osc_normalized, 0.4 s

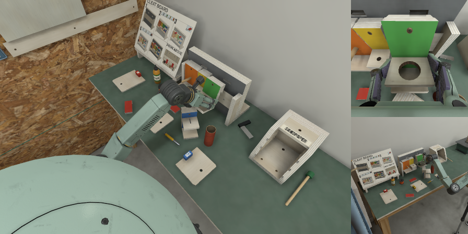R 716 320 158, 76 -5 -65, -7 -100 -1, 80. Base. Camera 218 -24 784, 41 46 -79, 72 -70 -3

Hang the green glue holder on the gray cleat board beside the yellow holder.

[0.140, -0.001, 0.075, -0.007, -0.003, 0.000, -0.13, 0.000, 0.000, 0.000]
